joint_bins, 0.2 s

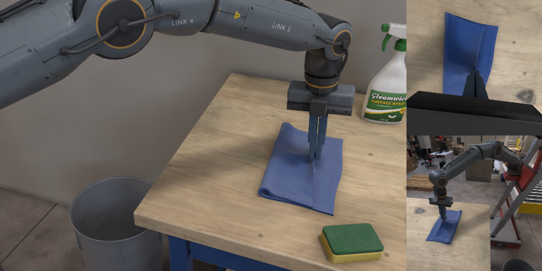R joints -49 64 46 -3 65 -41, 577 613 954, 8 3 -100, 100 1 8, 3. Torso joints 705. Camera 592 -182 1512, -28 78 -56, 94 34 1

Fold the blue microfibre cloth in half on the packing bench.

132 142 101 129 140 122 0 128
